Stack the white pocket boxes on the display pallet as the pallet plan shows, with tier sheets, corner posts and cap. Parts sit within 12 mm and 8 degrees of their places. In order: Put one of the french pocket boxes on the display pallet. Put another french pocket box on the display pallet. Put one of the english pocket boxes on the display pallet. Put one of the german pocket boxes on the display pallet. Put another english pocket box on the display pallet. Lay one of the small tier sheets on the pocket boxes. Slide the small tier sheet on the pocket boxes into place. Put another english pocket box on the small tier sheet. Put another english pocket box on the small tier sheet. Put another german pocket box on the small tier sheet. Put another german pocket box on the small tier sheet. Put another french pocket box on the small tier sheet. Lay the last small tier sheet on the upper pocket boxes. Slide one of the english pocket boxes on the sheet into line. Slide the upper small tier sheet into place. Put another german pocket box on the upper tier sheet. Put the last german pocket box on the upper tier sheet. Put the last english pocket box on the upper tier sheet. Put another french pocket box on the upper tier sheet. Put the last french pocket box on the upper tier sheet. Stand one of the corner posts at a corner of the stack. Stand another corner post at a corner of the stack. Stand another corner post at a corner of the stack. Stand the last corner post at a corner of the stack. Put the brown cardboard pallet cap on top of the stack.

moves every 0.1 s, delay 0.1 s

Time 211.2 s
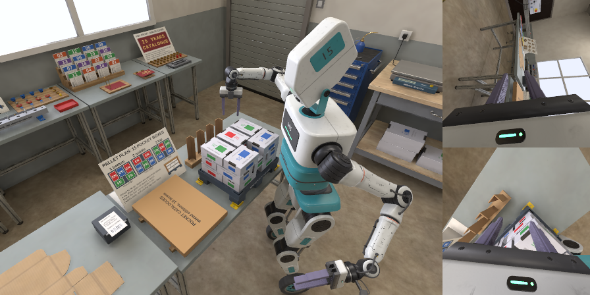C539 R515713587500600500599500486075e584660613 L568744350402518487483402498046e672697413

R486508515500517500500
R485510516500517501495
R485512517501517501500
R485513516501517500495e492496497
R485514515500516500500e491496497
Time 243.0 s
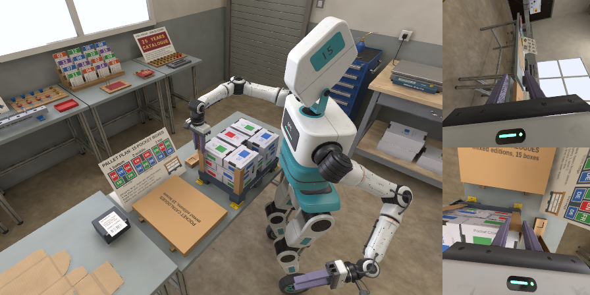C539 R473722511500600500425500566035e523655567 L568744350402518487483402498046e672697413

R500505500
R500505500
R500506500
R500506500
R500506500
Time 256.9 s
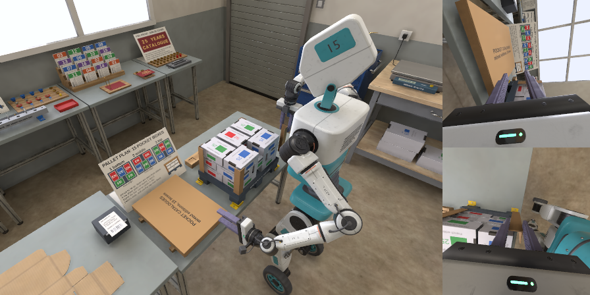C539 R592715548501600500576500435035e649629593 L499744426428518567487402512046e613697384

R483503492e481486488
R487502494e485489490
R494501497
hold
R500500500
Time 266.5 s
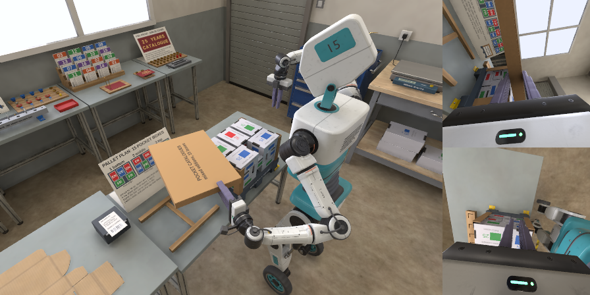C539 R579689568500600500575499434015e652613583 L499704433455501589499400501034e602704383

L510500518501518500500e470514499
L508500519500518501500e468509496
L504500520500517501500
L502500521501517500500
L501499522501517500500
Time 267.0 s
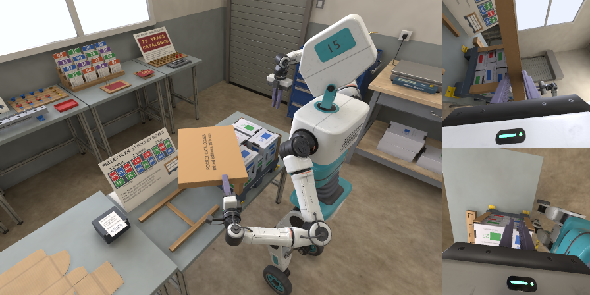C539 R579689568500600500575500434015e652613583 L505704442488501599500400501034e585709380

L501500522500517500500
L502500521500517500500
L502500522501517500500e458492498
L501501530501517500500e456492501
L502502538500517501500
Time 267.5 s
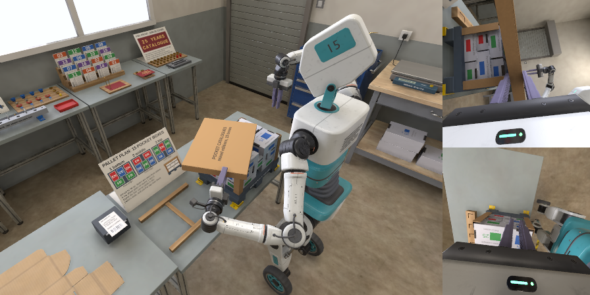C539 R579689568500600500575500434015e652613583 L506704454523500597500400500034e562707378

L503502542500517501500
L504502542500516500500
L504502538500515500500
L503502533500513500500
L502501525501509500500
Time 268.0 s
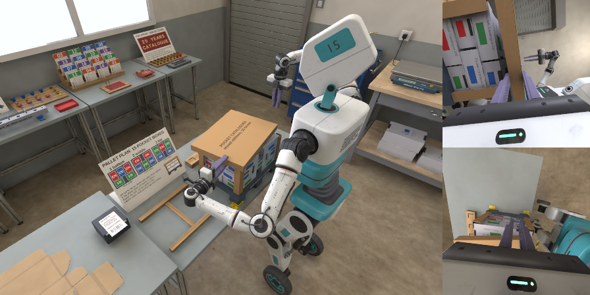C539 R579689568500600500575500434015e652613583 L508705477557500582500400500034e536705386

L501501518501506500500
L501501509
L500500503
hold
hold
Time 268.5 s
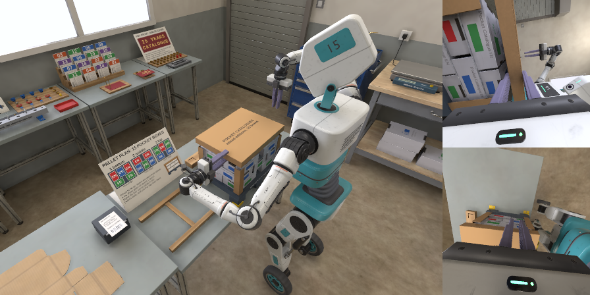C539 R579689568500600500575499434015e652613583 L508706485565501576500400500034e528705393

L501502500501501500500
L502505499502501501500
L502507499503501501500
L502508499503501501500
L502507499503501501500
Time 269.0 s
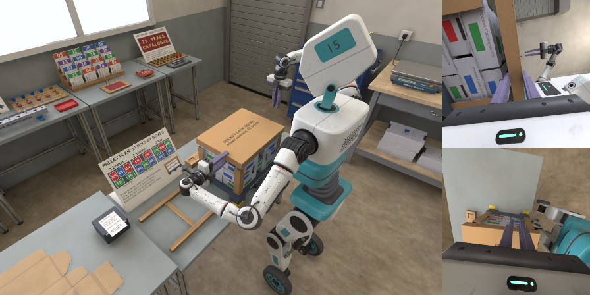C539 R579689568500600500575499434015e652613583 L509708485566500575502400499034e528706394

L501505499502501501500
L501503499
L500501500501500500500
hold
hold
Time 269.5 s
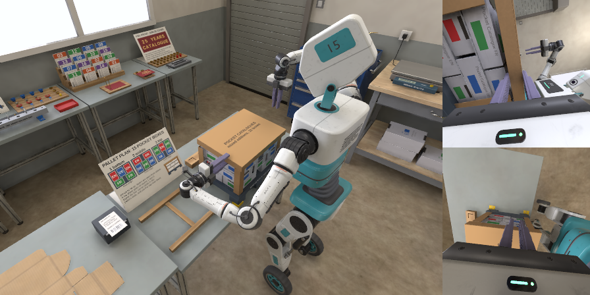C539 R579689568500600500575499434015e652613583 L509710484567499574503400496034e528707395

L500503500
L499507500
L499509500
L499508501
L497506503
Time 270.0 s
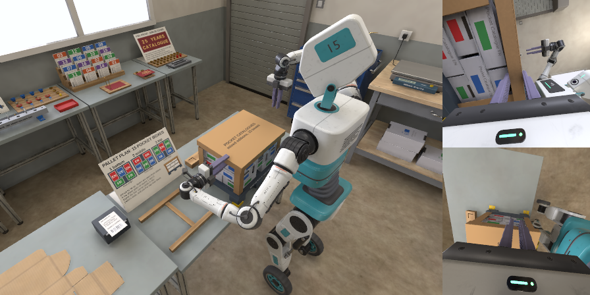C539 R579689568500600500575499434015e652613583 L509713484567499574503400496034e528708396

L496504504
L497506503500500499500
L499508501499500499500
L500509499499500498500
L501509499499500498500
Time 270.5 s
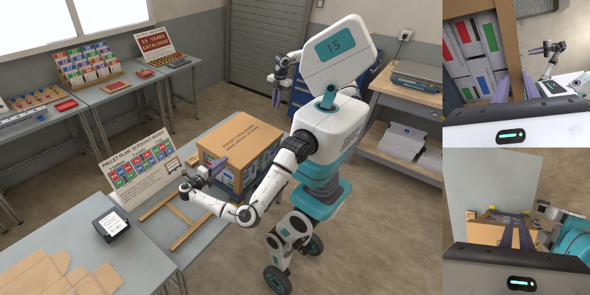C539 R579689568500600500575499434015e652613583 L508717486567499574503400497034e527709398

L501508500499500498500
L501508500499500498500
hold
L500501500
hold
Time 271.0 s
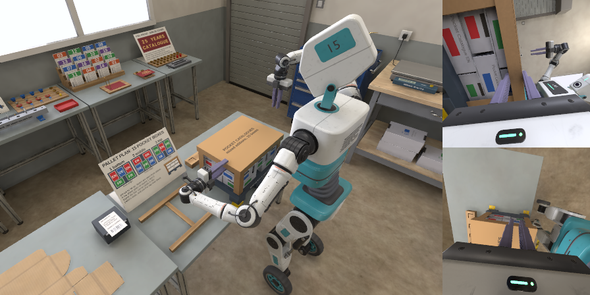C539 R579689568500600500575499434015e652613583 L508721485567499574499400499034e527710399

hold
R500500500500500500516
hold
hold
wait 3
R500500500500500500516
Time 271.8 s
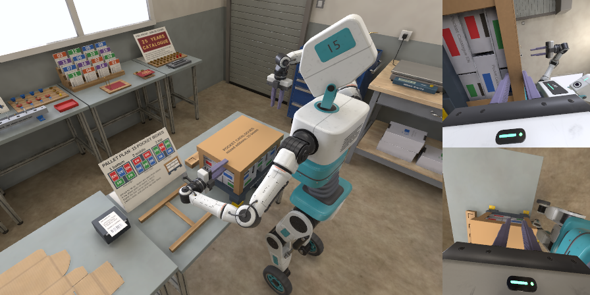C539 R579689568500600500575500434031e652613583 L508721485567499574499400499034e527710399

hold
R499500500500500500517 L500501500499500501510
hold
R500500500
hold
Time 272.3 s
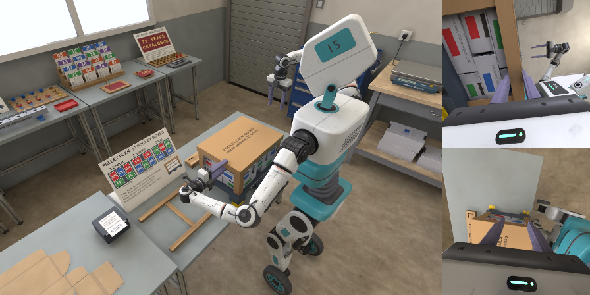C539 R579689568500600500575500434064e652613583 L508721485567500574500400500043e527710399

hold
hold
R500500500500500500516 L496500496
L490500489
R500500500500500500533 L485500482500499500511
L484500477500497500500
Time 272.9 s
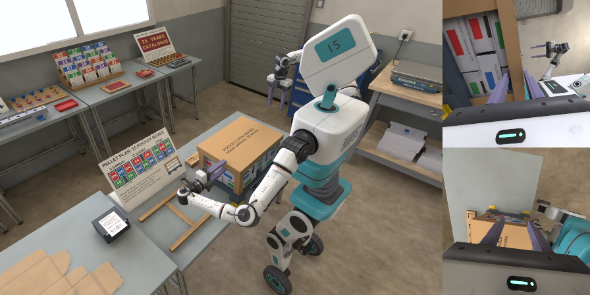C539 R579689568500600500575500434064e652613583 L505721482567500574500400500044e526709399

R500500500500500500540 L484500471500493500540
R500500500500500500540 L484500466500489500540
R500500500500500500540 L486500467500488500539
R500500500500500500540 L490500474501490500500
R500500500500500500531 L493499484501494500500
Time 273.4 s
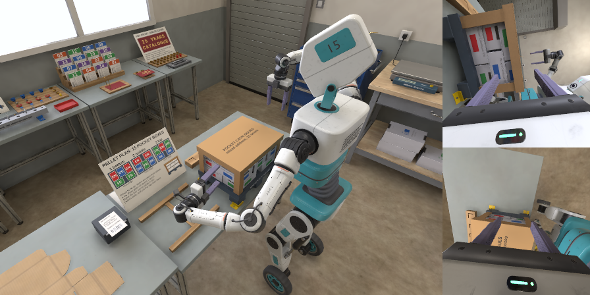C539 R579689568500600500575500434094e652613583 L497721466553500585500400500100e530704390

L497500493
hold
hold
hold
hold
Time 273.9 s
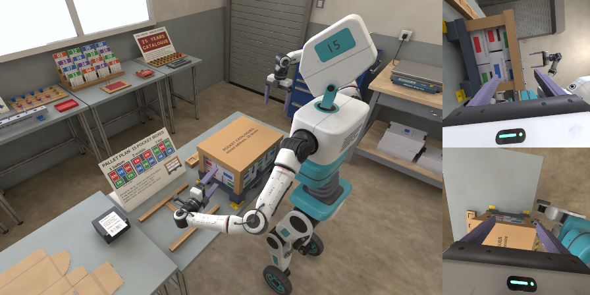C539 R579689568500600500575499434114e652613583 L495721463550500586500400499100e533704388

hold
hold
hold
hold
hold
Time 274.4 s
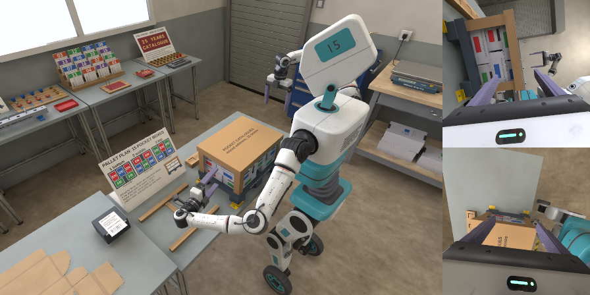C539 R579689568500600500575500434114e652613583 L495721463551500586500400500100e533704388

done
